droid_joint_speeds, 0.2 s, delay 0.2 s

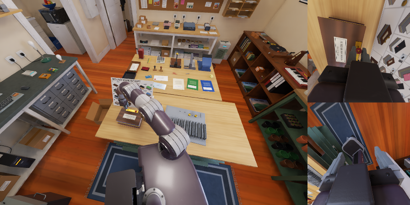R joints 50 9 23 119 0 28 -16, 253 -417 307, 1 -1 -100, -56 -83 0, 94. L joints 120 74 6 54 0 45 37, -207 652 123, 0 0 -100, 39 92 0, 19. Torso joints 909. Base. Head 80 53. Camera -49 74 922, 10 59 -80, 99 -17 0

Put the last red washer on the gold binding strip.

[0.00, 0.00, 0.00, 0.00, 0.00, 0.00, 0.00, 0.00, 0.00, 0.08, 0.01, -0.04, 0.00, -0.04, 0.00, 1.00, 0.000, 0.000, 0.000, 0.00, 0.00, 0.00]
